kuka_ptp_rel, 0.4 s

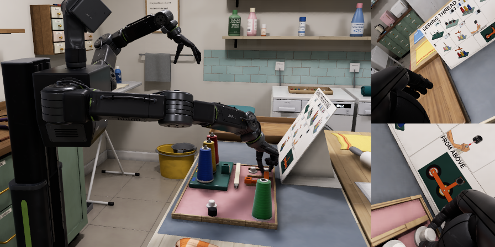R joints 89 1 -113 50 78 -41 42, 678 43 27, 1 0 -100, 94 34 1, 6, tips 13 27 105, 13 55 106, 5 36 62, -8 34 55, -18 33 50. L joints 30 113 1 110 110 -76 20, 392 412 366, 0 0 -100, -100 0 0, 81, tips 13 10 103, 18 -89 104, 3 -90 105, -11 -90 102, -24 -88 86. Torso joints 705. Base. Camera 436 -1171 500, -3 97 -25, 100 3 0

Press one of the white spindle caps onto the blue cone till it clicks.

R: PTP_REL {A1 3.38, A2 2.48, A3 -0.40, A4 5.54, A5 0.61, A6 -1.09, A7 1.25}
R: GRIP(0.0)
R: SET_thumb({thumb_x 0.6, thumb_y 8.5, thumb_z -2.7})
R: SET_index({index_x 1.4, index_y -10.5, index_z -2.9})
R: SET_middle({middle_x 0.1, middle_y 0.0, middle_z -3.1})
R: SET_ring({ring_x 0.0, ring_y 0.0, ring_z -2.4})
R: SET_little({little_x 1.4, little_y 0.0, little_z -3.0})
L: PTP_REL {A1 0.35, A2 -0.07, A3 -0.20, A4 0.13, A5 -0.05, A6 -0.10, A7 0.04}
